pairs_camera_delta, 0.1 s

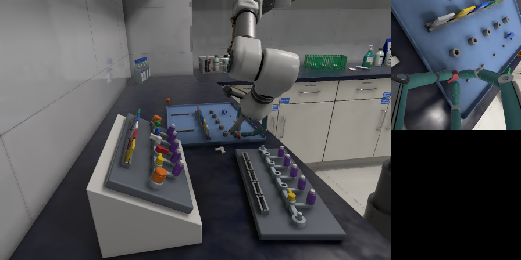R 140 7 756, -10 46 88, 78 -52 36, 12, tips 0 -13 198, 11 6 198, -10 6 198. Base. Camera 326, -2 -92 -38

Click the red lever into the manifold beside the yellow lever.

position x=+0 y=+2 z=+4 rotation rx=+0.0 ry=+0.0 rz=+0.2 grip=+7 thumb thumb_x=+0 thumb_y=-3 thumb_z=+1 index index_x=+3 index_y=+2 index_z=+1 middle middle_x=-3 middle_y=+2 middle_z=+1 | base forward=+0 left=+0 turn_left=+0.0
